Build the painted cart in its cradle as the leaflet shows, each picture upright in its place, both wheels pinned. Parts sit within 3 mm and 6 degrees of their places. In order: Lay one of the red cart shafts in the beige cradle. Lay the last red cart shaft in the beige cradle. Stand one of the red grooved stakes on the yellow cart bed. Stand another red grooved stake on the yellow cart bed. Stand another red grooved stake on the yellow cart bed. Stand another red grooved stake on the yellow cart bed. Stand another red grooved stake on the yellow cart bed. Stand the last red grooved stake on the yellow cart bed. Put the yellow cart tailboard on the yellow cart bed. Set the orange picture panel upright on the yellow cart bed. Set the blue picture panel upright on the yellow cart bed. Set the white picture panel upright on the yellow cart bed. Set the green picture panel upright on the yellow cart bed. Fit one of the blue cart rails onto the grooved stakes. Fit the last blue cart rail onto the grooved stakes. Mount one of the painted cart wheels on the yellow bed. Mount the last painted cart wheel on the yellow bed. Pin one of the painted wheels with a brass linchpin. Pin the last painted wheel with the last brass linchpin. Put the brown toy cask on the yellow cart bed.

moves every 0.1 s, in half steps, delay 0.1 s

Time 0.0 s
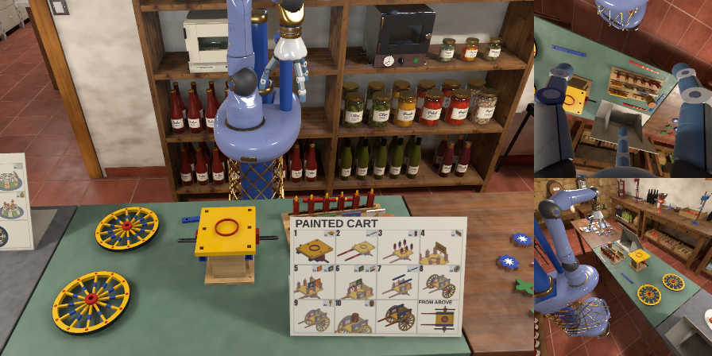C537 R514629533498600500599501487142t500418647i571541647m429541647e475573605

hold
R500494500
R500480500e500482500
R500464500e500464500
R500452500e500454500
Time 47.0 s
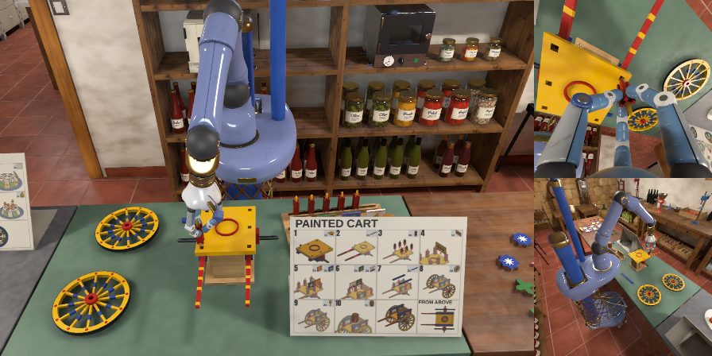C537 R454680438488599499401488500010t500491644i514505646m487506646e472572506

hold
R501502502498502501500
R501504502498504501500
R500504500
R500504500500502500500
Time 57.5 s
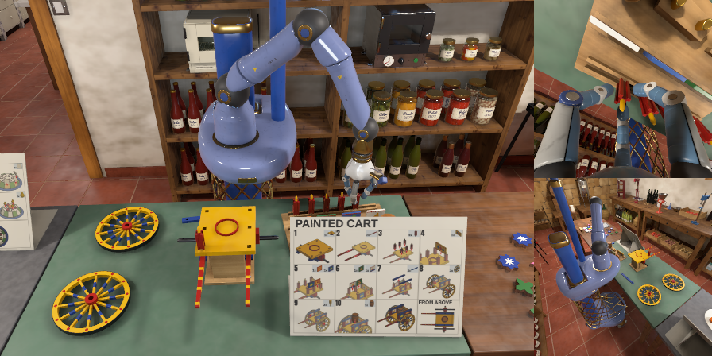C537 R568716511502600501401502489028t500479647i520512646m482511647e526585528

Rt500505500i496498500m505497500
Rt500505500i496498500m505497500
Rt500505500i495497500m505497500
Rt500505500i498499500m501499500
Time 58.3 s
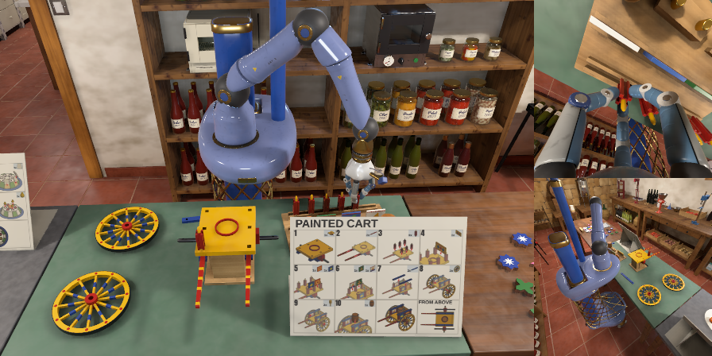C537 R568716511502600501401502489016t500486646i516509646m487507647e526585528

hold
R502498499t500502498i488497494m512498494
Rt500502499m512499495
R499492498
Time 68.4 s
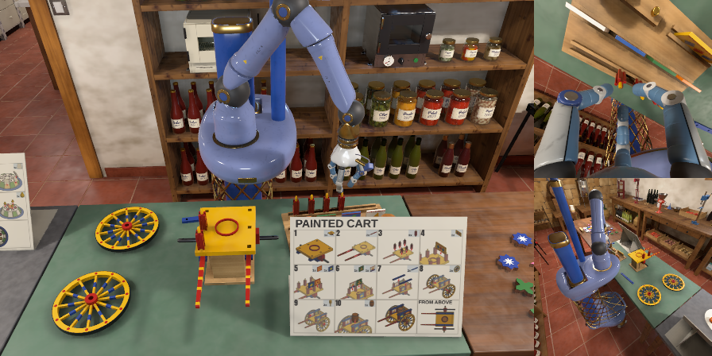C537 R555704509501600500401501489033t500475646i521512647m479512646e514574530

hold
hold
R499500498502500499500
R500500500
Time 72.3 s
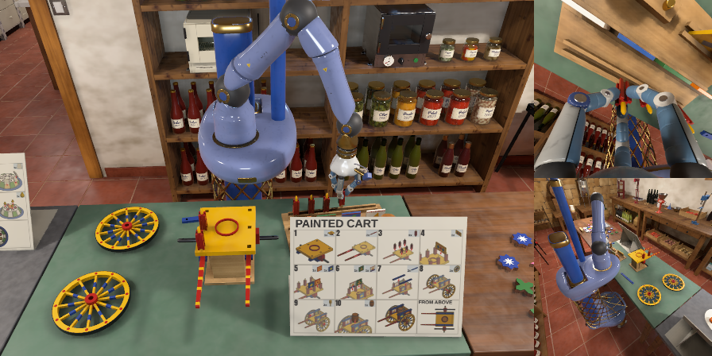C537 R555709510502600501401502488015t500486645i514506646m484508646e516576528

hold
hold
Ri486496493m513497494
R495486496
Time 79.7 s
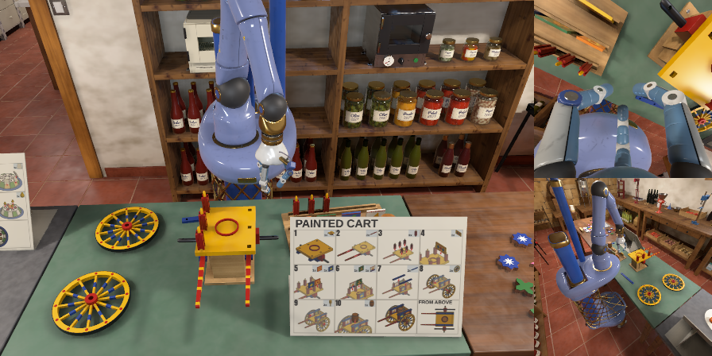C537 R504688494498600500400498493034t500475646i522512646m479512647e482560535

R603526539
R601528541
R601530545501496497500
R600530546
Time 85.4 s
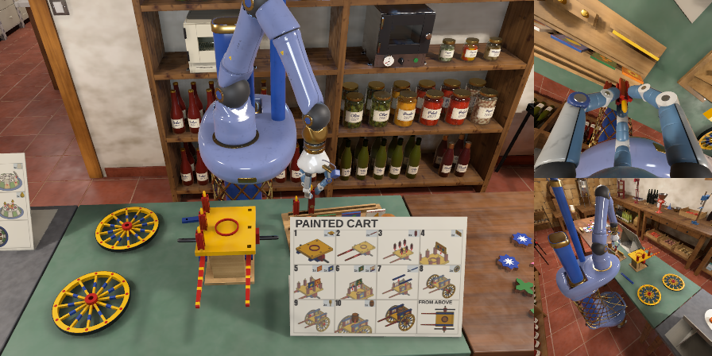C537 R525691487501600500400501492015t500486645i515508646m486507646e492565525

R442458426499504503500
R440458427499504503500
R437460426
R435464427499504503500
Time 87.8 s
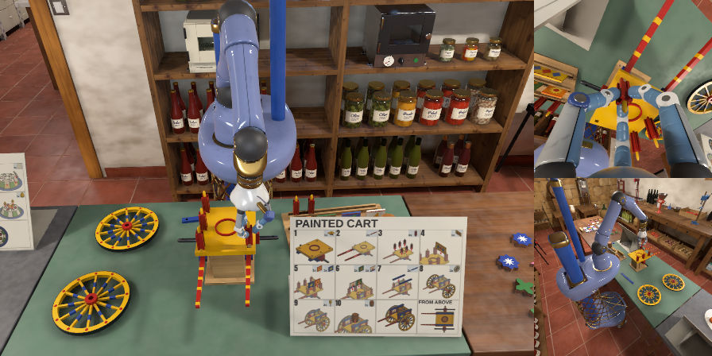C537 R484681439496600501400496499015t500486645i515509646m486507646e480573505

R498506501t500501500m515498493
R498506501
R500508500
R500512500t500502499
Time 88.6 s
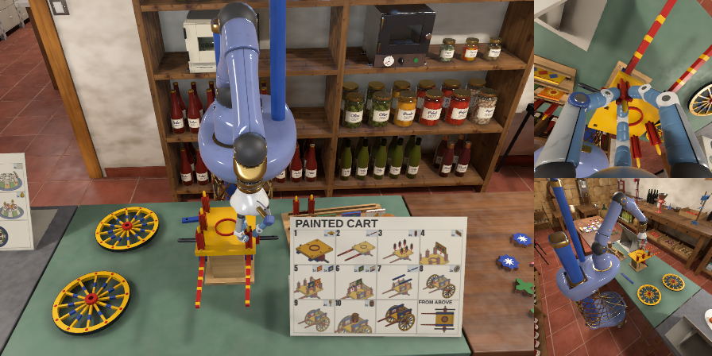C537 R484685439496600501400496499015t500487645i515509646m486507646e480574504

R500502500
hold
Rt500501500i490498496m511497495
Ri497499499m504499499
Rt500499500i501500500m499500500
Rt500499500i501501500m499501500
Rt500498500i502501500m499501500
Rt500497500i502502500m499502500
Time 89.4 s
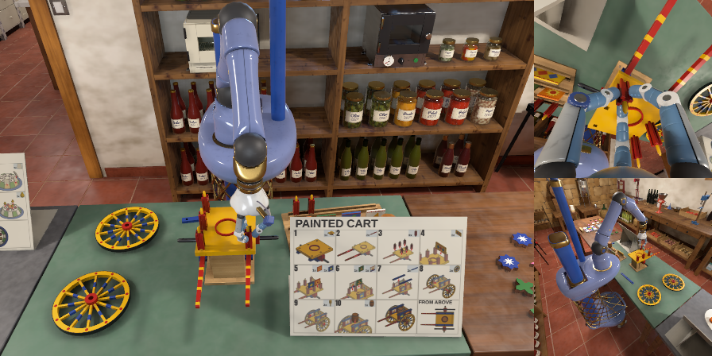C537 R484685439496600501400496499018t500486645i517509646m484508647e480575503

Rt500493500i505503500m495504500
Rt500492500i505504500m494504499
Rt500493501i503502500m495503500
hold
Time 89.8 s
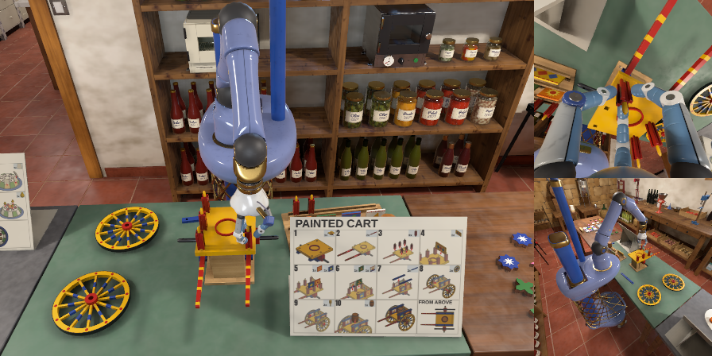C537 R484685439496600501400496499030t500478646i521512646m480511646e480575503

R501494502t500498501
R506472506
R516454514
R545468531502498499500
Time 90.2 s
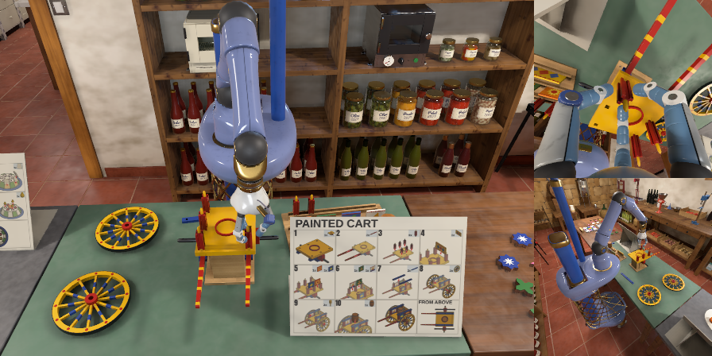C537 R485682440496600501400496499033t500476647i522513646m479512647e480572507

R575498548502496499500
R590518557501494497500
R588524565501494497500
R577526574501496497500
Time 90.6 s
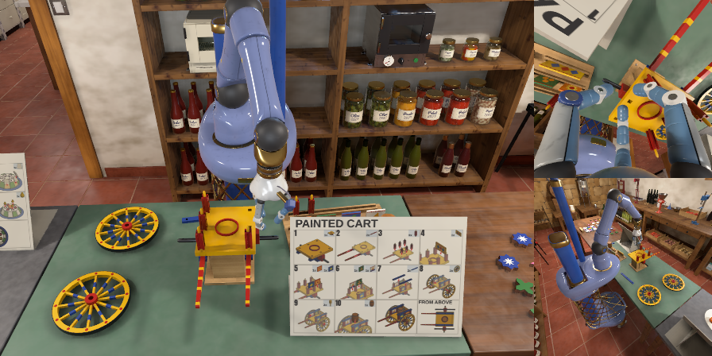C537 R501682449497600501400497496033t500475647i522513646m479512647e486570512

R568528585501496497500
R561530594501496497500
R554530598501496497500
R548530602501496497500e511490529
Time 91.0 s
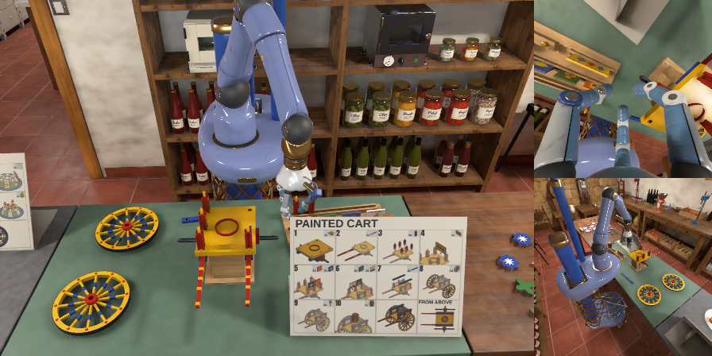C537 R517689470498600501400498493033t500475647i522513646m479512647e491568519

R544530604501496497500
R539530603501496497500
R534530604501498497500
R534528599501498497500
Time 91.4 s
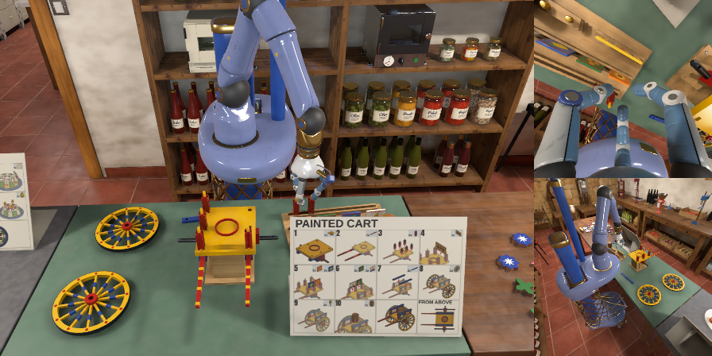C537 R525694489500600500400500490033t500475647i522513646m478512647e495566526

R531530591501496497500
R522540564
R509546537
R501530513
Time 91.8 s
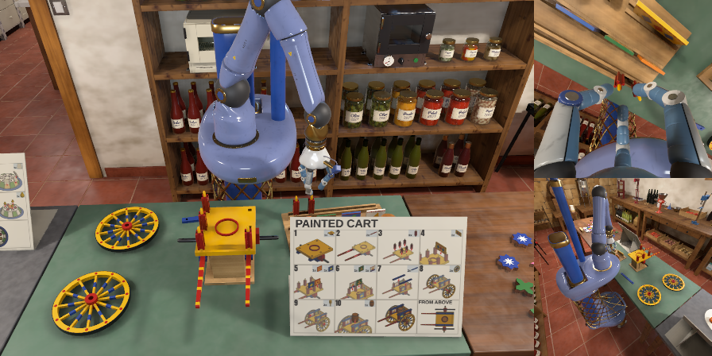C537 R531702505501600500401501488033t500475647i522513646m478512647e503568528

R499510503
hold
hold
R498520501
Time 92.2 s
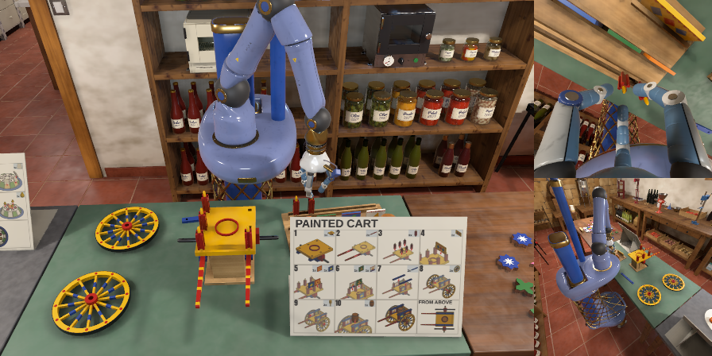C537 R531705506501600500401501488033t500475647i522513646m478512647e503569527

R497540502502500499500
R497546502
R496540500
R497530502
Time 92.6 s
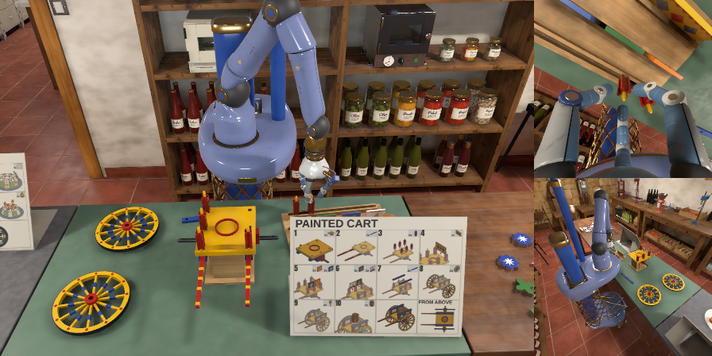C537 R531713507501600501401501488033t500475647i522513646m478512647e509574522

R498520501
R498510501
hold
hold
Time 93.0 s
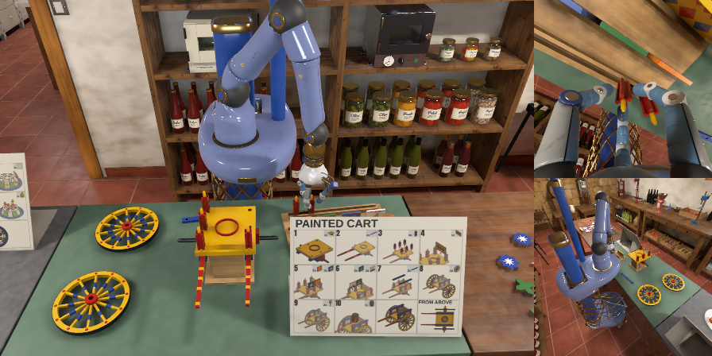C537 R531716507501600501401502488033t500475647i522513646m478512647e511576521

hold
Rt500505500i497498500m504498500
hold
R500500500t500505500i497498500m505498500
Rt500505500i497498500m505498500
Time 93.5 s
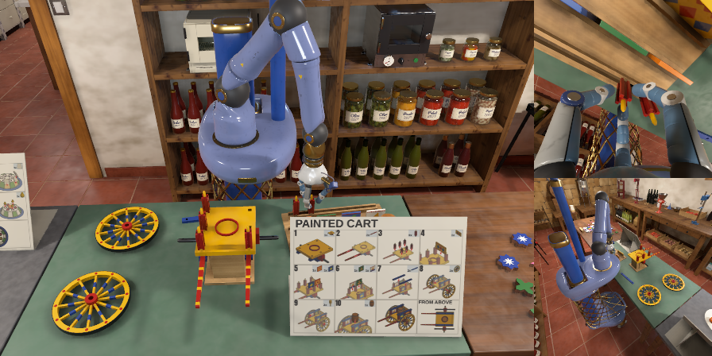C537 R530716507502600501401502488027t500480647i519511646m481511647e511576521

Rt500505500i497498500m505497500
Rt500505500i496498500m504497500
Rt500505500i496498500m505497500
Rt500501500i499500500m502499499
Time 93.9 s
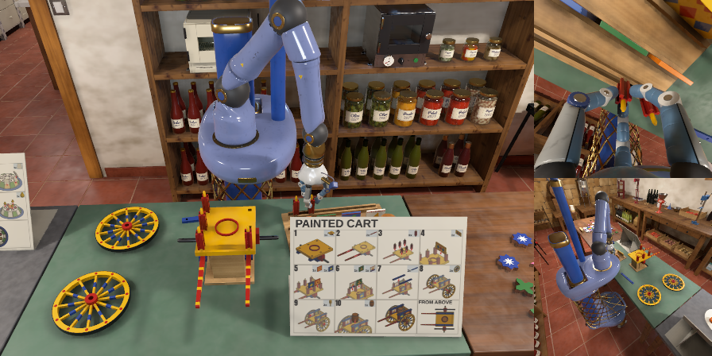C537 R531716507502600501401502488018t500485647i517510647m485508647e511576521

Rt500503498i496498498m506497497
Rt500506496i491495495m510495494
Rt500508496i488494494m512494493
hold
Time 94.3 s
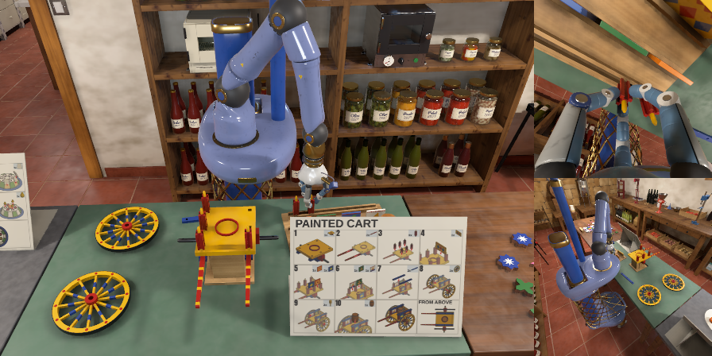C537 R531716507502600501401502488015t500487645i516508646m486507646e511576521

Rt500503499
Ri489497495m511497495
R500498500t500502499m512498495
Ri489498495
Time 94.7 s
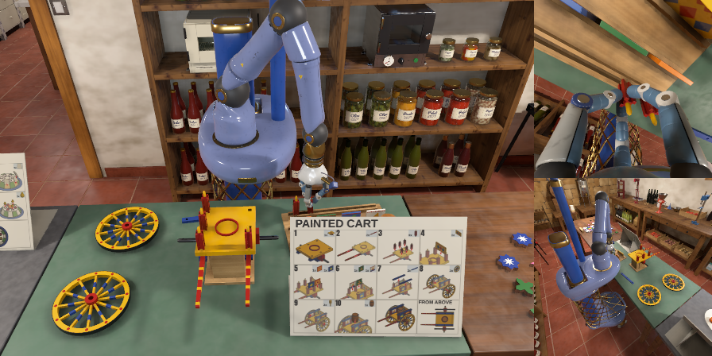C537 R531716507502600501401502488010t500490644i515507645m488505645e511576521

R500490500i488498495
R500478500i489498495m511499495
R499464498i489499495
R499456498m512499495
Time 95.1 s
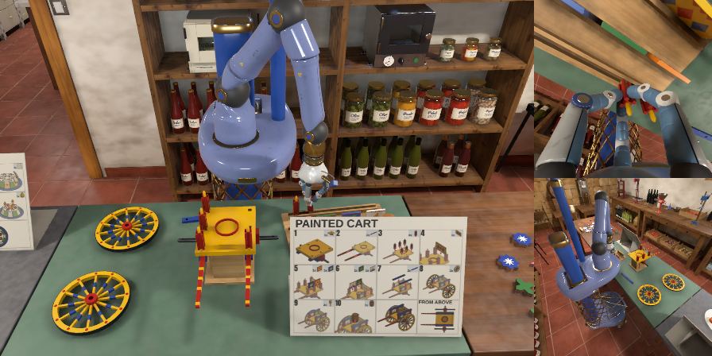C537 R530712507502600501401502488010t500491644i515507645m488506645e508573523

R502464499t500501499
R502482499t500501500
Ri488498495
hold
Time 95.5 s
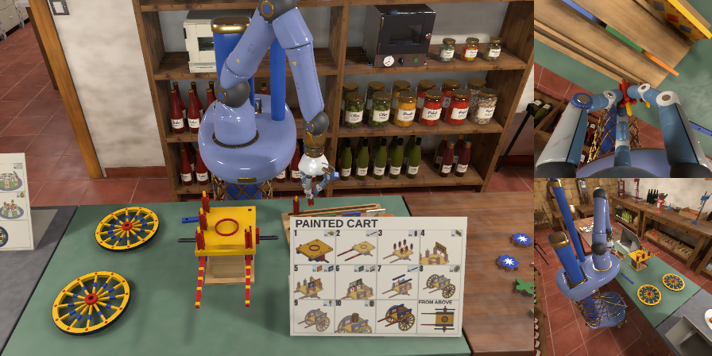C537 R531707507502600501401502488010t500491644i515507645m488506646e505570526

Ri488499495
R490494492
R475482475t500500499
R459470457499502503500m513499495
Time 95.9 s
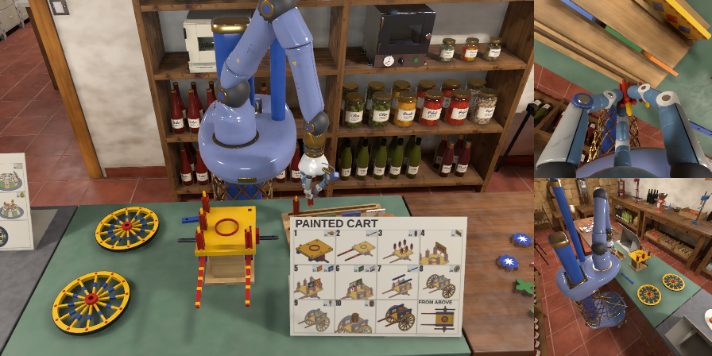C537 R529706506502600501401502488010t500491644i515508645m488506646e502569525

R445460442t500499500
R441454433500502504500
R439452430500502504500t500504499i491496496m510495495
R443452427499502506500
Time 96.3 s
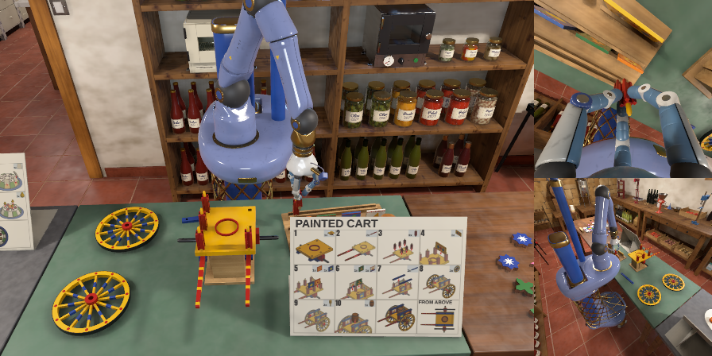C537 R518698493500600501401500490011t500490644i515508645m488506646e491565525

R443454427499502506500
R442454426500502504500i490496496
R442454423500504504500m511497495
R442454426499504506500
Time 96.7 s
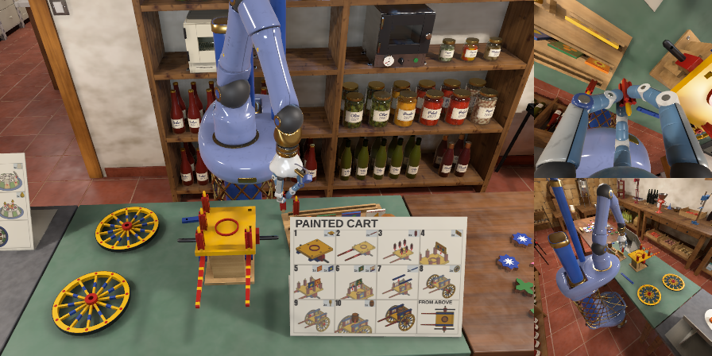C537 R505687478497600501400497491010t500491644i515507645m487505646e484563525

R439456430499502506500t500503498i490497495
R438456431500502504500
R440460431500502504500
R452480443499502506500i490498496
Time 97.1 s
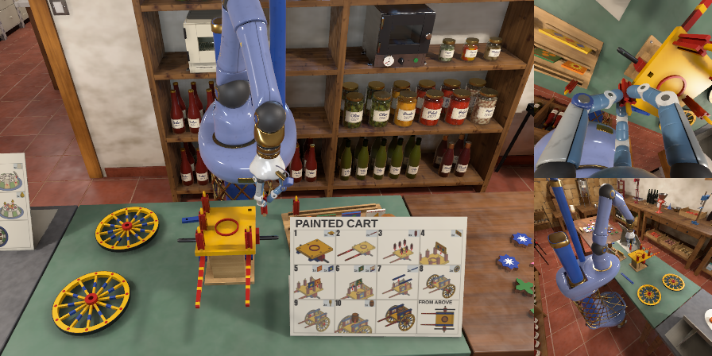C537 R491678463495600502400495494010t500491644i515506645m487505646e480564522

R468512464
R485526483
R494516494e494506487
hold
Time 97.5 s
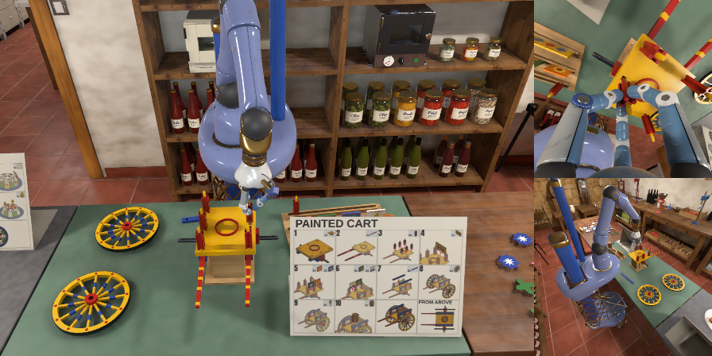C537 R485680457492600502400493494010t500491644i515507645m488505646e479566518

hold
hold
R501504502501500502500
R500506504502498503500i489498496
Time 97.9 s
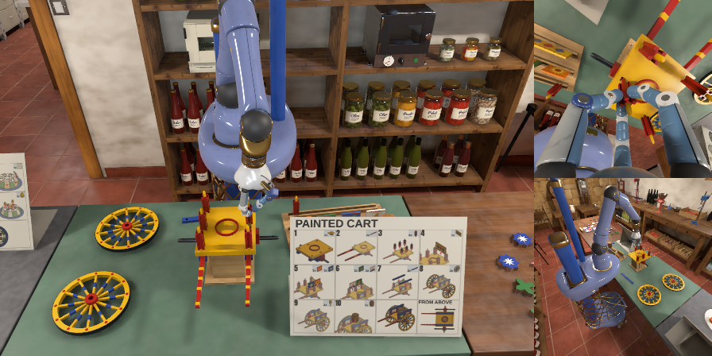C537 R485680456492600501400492494010t500491644i515507645m488505646e479566517

R499508503
R499506503m511498495
R498504501t500502499i489498495
R500502500
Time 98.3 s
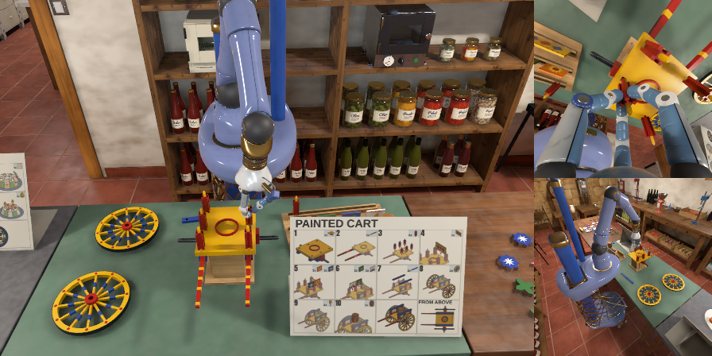C537 R485681457491600502401491493010t500491644i515507646m488505646e480566517

R500504500
R500504500
R501504502
R501506502
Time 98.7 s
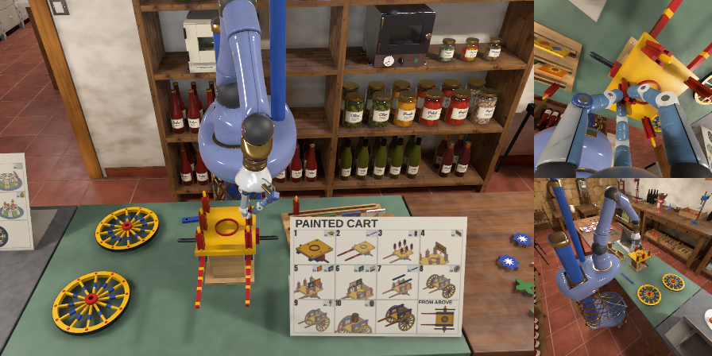C537 R485682457491600502401491493010t500491644i515507646m487505646e480566516

R498508501
R498512501m512498495
R500514500
R500512500
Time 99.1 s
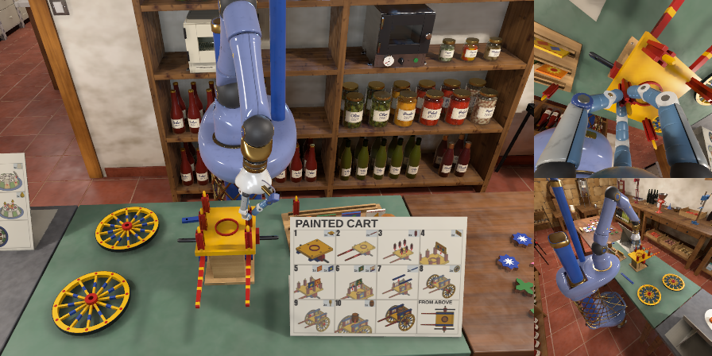C537 R485684457491600502401491493010t500491644i515507646m487505646e480567515

R500506500
hold
hold
Rt500501500i494499498m506499498
Rt500499500i499500500m501500500
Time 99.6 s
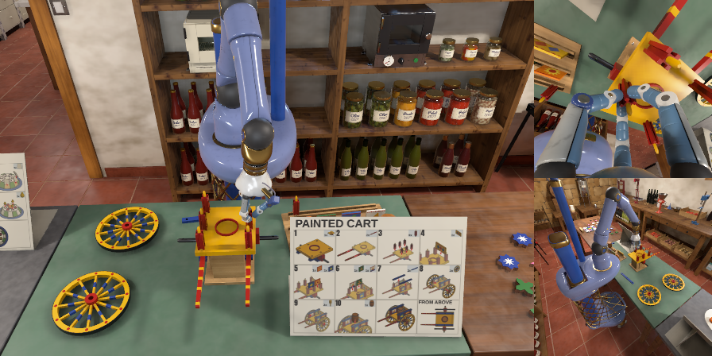C537 R485685457491600502401491493012t500490644i516507646m486506647e480567514

Ri501500500m499500500
Rt500498500i501501500m499501500
Rt500498500i502501500m498502500
Rt500497500i502502500m498502500
Rt500489501i508506500m492506500
Rt500488502i506505500m493505500
